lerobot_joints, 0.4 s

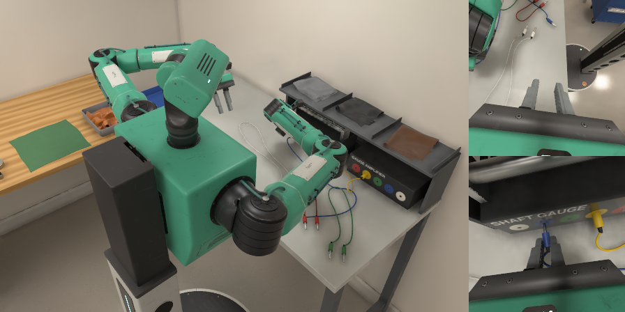R joints 78 -12 -95 59 45 -74 82, 699 197 892, 58 -2 -81, -3 -100 0, 13. L joints 100 82 -95 119 126 -78 -65, 435 319 1070, -11 -58 -81, -99 17 1, 29. Torso joints 643. Base. Camera -351 -667 1891, 49 59 -64, 76 -64 0
{"right_j1.pos": 77.6, "right_j2.pos": -12.2, "right_j3.pos": -94.9, "right_j4.pos": 59.4, "right_j5.pos": 44.9, "right_j6.pos": -74.4, "right_j7.pos": 82.0, "right_grip.pos": 11, "left_j1.pos": 99.9, "left_j2.pos": 81.6, "left_j3.pos": -94.8, "left_j4.pos": 118.5, "left_j5.pos": 126.5, "left_j6.pos": -77.9, "left_j7.pos": -65.1, "left_grip.pos": 26, "t1.pos": 643.0, "forward.pos": 0.0, "left.pos": 0.0, "turn_left.pos": 0.0}

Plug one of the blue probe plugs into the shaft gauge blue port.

{"right_j1.pos": 77.6, "right_j2.pos": -12.7, "right_j3.pos": -94.6, "right_j4.pos": 57.5, "right_j5.pos": 45.0, "right_j6.pos": -73.6, "right_j7.pos": 81.0, "right_grip.pos": 0, "left_j1.pos": 99.9, "left_j2.pos": 81.6, "left_j3.pos": -94.8, "left_j4.pos": 118.4, "left_j5.pos": 126.5, "left_j6.pos": -77.9, "left_j7.pos": -65.1, "left_grip.pos": 26, "t1.pos": 643.0, "forward.pos": 0.0, "left.pos": 0.0, "turn_left.pos": 0.0}
